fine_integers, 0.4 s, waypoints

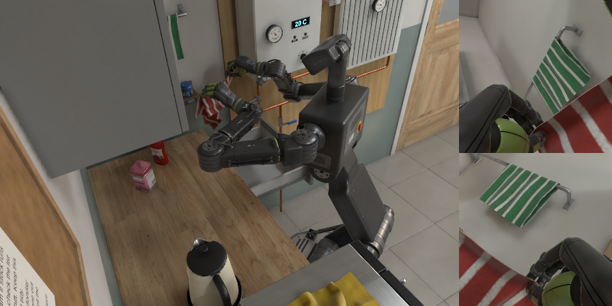R 524 -51 1273, 78 7 -63, 62 11 78, 0, tips 16 45 122, 22 57 125, 4 57 124, -13 52 122, -27 54 109. L 514 135 1274, 95 10 -30, -30 -1 -95, 0, tips 16 -43 123, 21 -57 126, 3 -55 125, -13 -50 122, -28 -52 110. Base. Camera -355 1132 2002, 49 -61 -62, -82 -56 -9
52421,-5061,127348,15718,18074,8276,0,1569,4475,12177,2154,5736,12501,363,5664,12438,-1257,5227,12170,-2739,5407,10943,51374,13536,127354,-14720,13543,-9660,0,1643,-4292,12297,2133,-5706,12579,333,-5487,12514,-1256,-4987,12204,-2788,-5245,10965,0,0,0

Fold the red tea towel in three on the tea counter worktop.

52420,-5061,127352,15702,18119,8255,0,1725,5634,11679,2037,4803,12105,393,5294,12263,-1259,5312,12172,-2753,5493,10944,51370,13534,127361,-14718,13541,-9662,0,1681,-5882,11602,2044,-4637,12140,390,-4952,12258,-1257,-5029,12205,-2773,-5318,10965,1,-2,275
